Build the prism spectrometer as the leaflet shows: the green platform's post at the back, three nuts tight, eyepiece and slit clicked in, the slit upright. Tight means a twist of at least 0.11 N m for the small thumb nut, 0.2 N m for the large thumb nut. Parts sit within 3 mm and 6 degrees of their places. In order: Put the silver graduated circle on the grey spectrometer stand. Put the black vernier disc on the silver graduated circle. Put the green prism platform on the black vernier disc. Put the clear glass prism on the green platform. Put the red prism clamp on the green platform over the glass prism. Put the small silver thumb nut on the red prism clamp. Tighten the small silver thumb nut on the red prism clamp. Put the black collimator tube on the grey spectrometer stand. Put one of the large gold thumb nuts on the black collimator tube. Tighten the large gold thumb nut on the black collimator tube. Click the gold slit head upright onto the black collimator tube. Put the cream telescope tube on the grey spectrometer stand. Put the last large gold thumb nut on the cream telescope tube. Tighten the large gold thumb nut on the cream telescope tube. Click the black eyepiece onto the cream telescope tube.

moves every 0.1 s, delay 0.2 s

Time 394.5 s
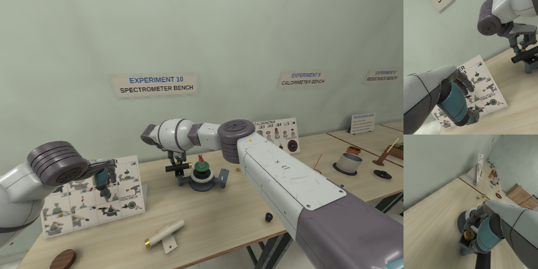C529 R461633411500600499597500525004t503541653i542576655m509554595e528554344 L406607341500600500540500408052t521478653i533406654m509405654e343596239 E491529

Rt508505500i495493499
Rt507503500i495495499
Rt508502500i495495498
Rt510502499i494496497
Rt512502498i493496497
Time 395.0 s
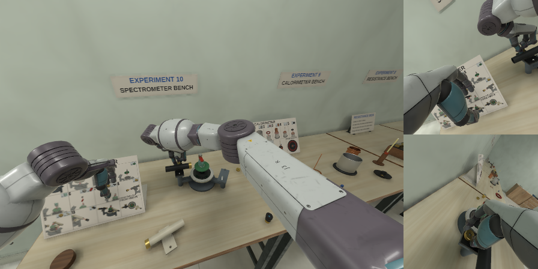C529 R461633411500600500597500525000t507546653i538574656m509554595e528554344 L406607341500600500540500408052t521478653i533406654m509405654e343596239 E491529

Rt513502499i492496498
Rt513504499i491495498
Rt513506498i493493498
hold
Rt508506498i499493498
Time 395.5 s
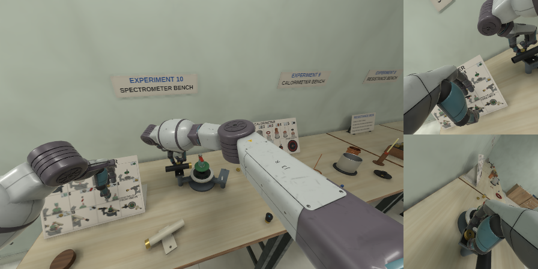C529 R461634411500600499597500525007t515539653i527580655m509554595e528554344 L406607341500600500540500408052t521478653i533406654m509405654e343596239 E491529

Rt506501499i499498499
Rt505495500i499504500
Rt505495500i499505500
Rt502496500
hold
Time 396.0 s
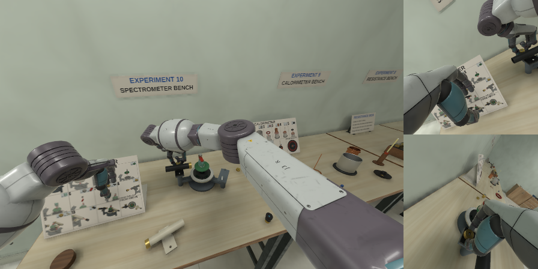C529 R461634411500600499597500525012t522536652i523582655m509554595e528554344 L406607341500600500540500408052t521478653i533406654m509405654e343596239 E491529

Rt498499500
Ri501500500
Rt500500501i500499500
Rt499499501m500500498
hold
Ri499500500
Rt500495501i500506501m500500504
Rt500483503i500520503m499503524
Rt500467501i504530502m498528550
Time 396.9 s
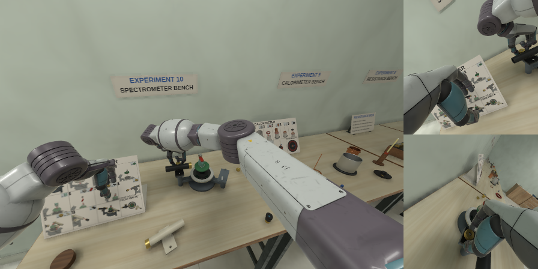C529 R461634411500600499597500525017t521532653i523584655m509554593e528554344 L406607341500600500540500408052t521478653i533406654m509405654e343596239 E491529

Rt500464498i507531499m498558554
Rt501474497i507526496m501569535
Rt500484497i508516497
Rm502523500
Ri503503499m501508499
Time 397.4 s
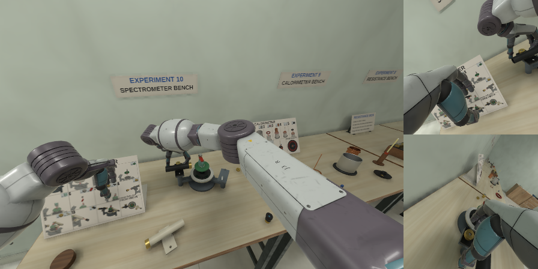C529 R461634411500600499597500525109t522491653i530625655m507616655e528554344 L406607341500600500540500408052t521478653i533406654m509405654e343596239 E491529

Rt500502501i500496501m501499500
Rt500506501i500493501m501493500
Rt500510501i500490501m500489500
Rt500511501i500490500m500489500
Rt500510501i500490500m500489500
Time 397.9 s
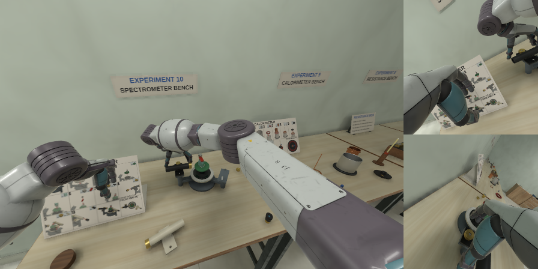C529 R461634411500600499597500525113t521490653i534623655m509624655e528554344 L406607341500600500540500408052t521478653i533406654m509405654e343596239 E491529

Ri500490500m500489500
Ri500489500m500489500
Rt500501498i500490500m500489500
Rt500505499i500490500m500489500
Rt500508499i500490500m500489500
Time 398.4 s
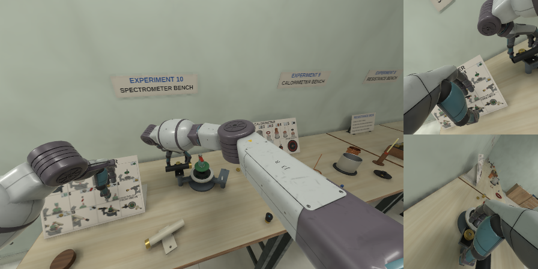C529 R461634411500600499597500525084t521502654i533607655m509606655e528554344 L406607341500600500540500408052t521478653i533406654m509405654e343596239 E491529

Rt500510500i500489500m500489500
Rt500510500i500489500m500489500
Rt500511500i500489500m500495500
Rt500511500i500494500m500495500
Rt500511500i500496500m500496500
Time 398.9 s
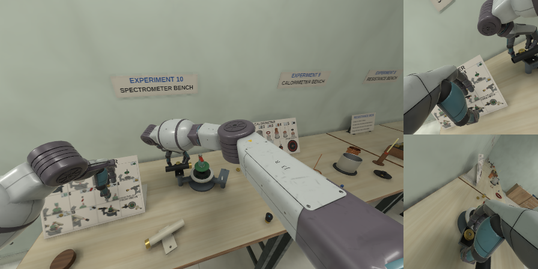C529 R461634411500600499597500525055t521515653i533590655m509589655e528554344 L406607341500600500540500408052t521478653i533406654m509405654e343596239 E491529

Rt500511500
Rt500503499i500497499m500498499
Rt501513497i499492498m500493498
Rt501515496i499490497m500492497
R500500500500495500500t501514497i499493498m500493498
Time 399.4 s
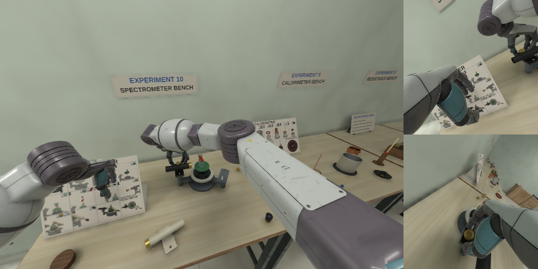C529 R461634411500600499597500525035t522528653i533584654m509584654e528554344 L406607341500600500540500408052t521478653i533406654m509405654e343596239 E491529

R500500500500489500500t501510498i499490498m500493498
R500499500501485500500t499493503i501506502m500507503
R500499500501483500500t499492503i501507502m500509503
R500500500500482500500t498492503i501507501m500511503e517489503
R499501500500482501500t499497501i500502500m500503501
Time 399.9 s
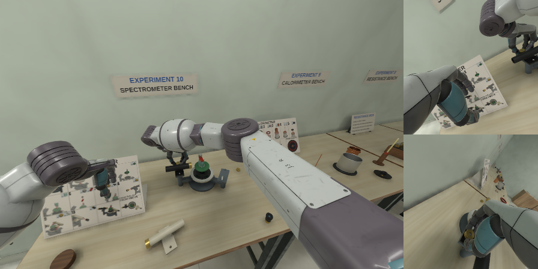C529 R461633411500600500591500541025t522535652i533581655m509579653e534552345 L406607341500600500540500408052t521478653i533406654m509405654e343596239 E491529

R499500501500484501500t500501499i500499499
R500500501500487500500
R500499500500492500500m500499499
hold
hold
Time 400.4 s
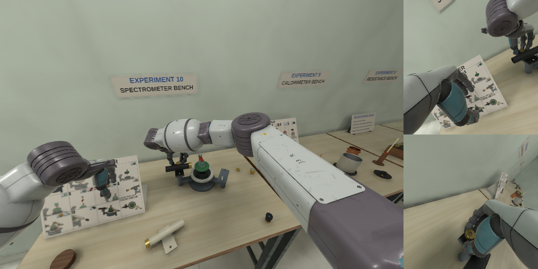C529 R461633411501600500576499566033t521531653i534584654m509585655e540549346 L406607341500600500540500408052t521478653i533406654m509405654e343596239 E491529

Rt500501500i500499500m500498500
Rt500504500i500496500m500496500
Rm500496500
Rt500504500i500496500m500495500
Rt500504500i500496500m500496500
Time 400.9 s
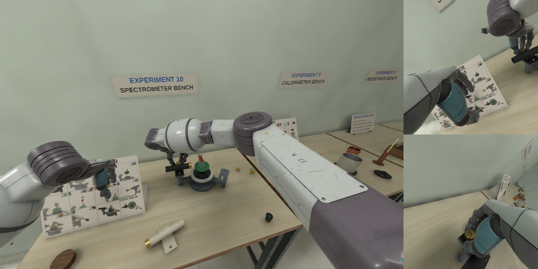C529 R461633411500600500575500566027t521534653i534581654m509581654e541549346 L406607341500600500540500408052t521478653i533406654m509405654e343596239 E491529

Ri500501500m500496500
Rt500504500i500501500m500501500
Rt500504499i499497499m500498499
Rt501516495i499490497m499491496
Rt502523492i498486496m499487495
hold
R500500500t502523492m500488495
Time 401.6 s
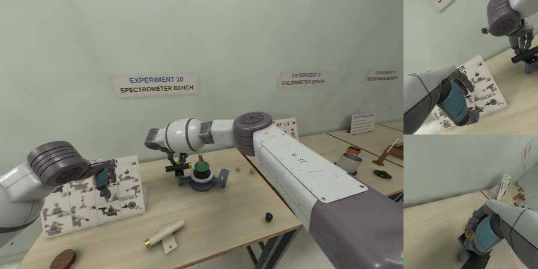C529 R461633411500600500575500566017t522540652i534579654m509576654e541549346 L406607341500600500540500408052t521478653i533406654m509405654e343596239 E491529

Ri498487496
Rt503524491
Rt503525491i498486496m499487495
R500500500500501500500t503526491
R500500501500507500500t503526490
R500500500500514500500t503527489i497485495m499487494
R500500500500517500500t504529489i497485495m500486494e482505498
R500500501500517500500t504530488i497483494
R500500500500516500500t505531488
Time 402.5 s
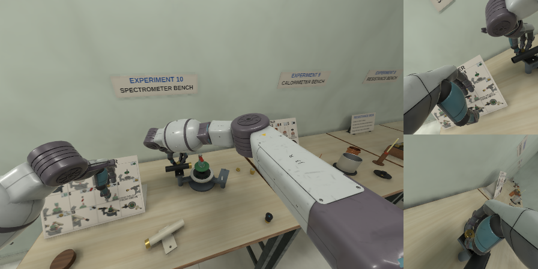C529 R461634411500600500583500555016t521541652i535578654m508575653e536551345 L406607341500600500540500408052t521478653i533406654m509405654e343596239 E491529

R500500500500515500500t506531487m499486493
R500500501500513499500t506529489i496485495m499487494
R500500500500512499500t506525491i496487496m499489495
R501499500500511500500t507526490i496486495m499488495
R501500500500509500500t507530488i496484494m499487494
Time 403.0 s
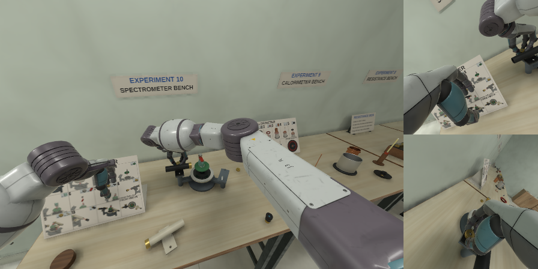C529 R461634411500600500595500531015t519541652i535577654m509575653e528554344 L406607341500600500540500408052t521478653i533406654m509405654e343596239 E491529

R501500500500505500500t507532487i496483494m500486494
hold
Rt508532487
hold
hold
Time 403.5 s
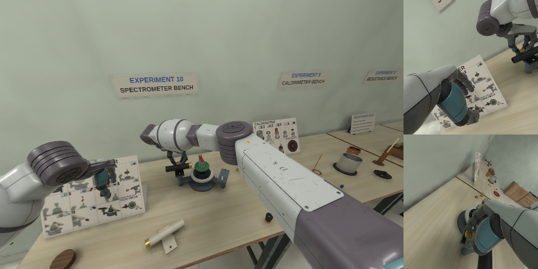C529 R461634411500600500598500521016t519540652i534578654m509575654e526555343 L406607341500600500540500408052t521478653i533406654m509405654e343596239 E491529

R501500500500506500500
R501500500500510500500
R501500500500511500500e488501497
R501500499500510500500
Rt509532487
hold
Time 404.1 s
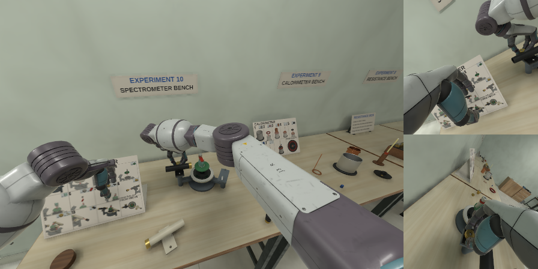C529 R461634411500600501600500508016t519540652i534578654m509575654e522556342 L406607341500600500540500408052t521478653i533406654m509405654e344596239 E491529

hold
hold
hold
R500500500500500500500t510532487
hold
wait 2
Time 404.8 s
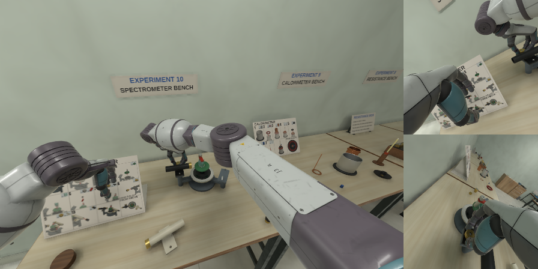C529 R461634411500600501600500506016t519540652i534578654m509575654e521557342 L406607341500600500540500408052t521478653i533406654m509405654e343596239 E491529

R500500500500500500500
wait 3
Rt507523492i497487496m499490496
Rt502507498i499496499m500497499
Rt500499500i500501500m500501500
hold
Rt501500500i500501500m500501500
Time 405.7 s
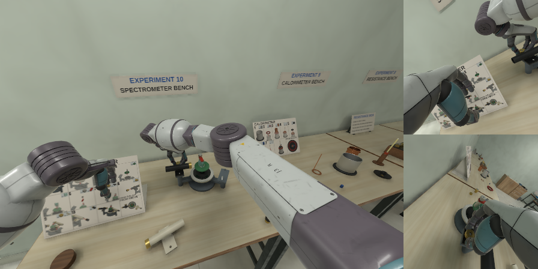C529 R461634411500600501600500507017t519539652i534578654m509575654e522556342 L406607341500600500540500408052t521478653i533406654m509405654e343596239 E491529

Rt501500500
Rt501497500i500503500m500503500
Rt501492500i499507500m500509500
Rt502491500i499509500m501511500
Rt501494500i499505500m500507500
Ri500501500
